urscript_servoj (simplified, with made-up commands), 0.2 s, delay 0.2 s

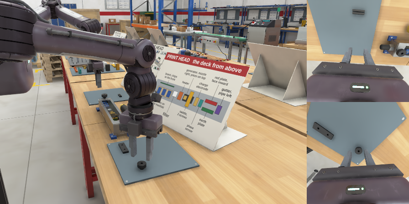R joints 125 73 -136 103 -77 7 -108, 428 -419 953, 0 0 -100, 70 -71 0, 38. L joints 127 53 -131 121 -70 13 -28, 413 243 987, 0 0 -100, 0 -100 0, 36. Torso joints 755. Base. Camera 246 -1001 1329, 33 88 -34, 94 -35 0
right: servoj([2.1823, 1.2767, -2.3653, 1.7919, -1.3357, 0.1170, -1.8918])
right: rq_move(166)
left: servoj([2.2100, 0.9249, -2.2904, 2.1070, -1.2199, 0.2209, -0.4812])
left: rq_move(173)
set_torso([0.755])
set_base([0.000, 0.000, 0.0000])

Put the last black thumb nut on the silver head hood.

right: servoj([2.1354, 1.2921, -2.3316, 1.7710, -1.3310, 0.1023, -1.9401])
left: servoj([2.2117, 0.9247, -2.2895, 2.1075, -1.2214, 0.2225, -0.4808])
set_base([0.000, 0.000, -0.0002])
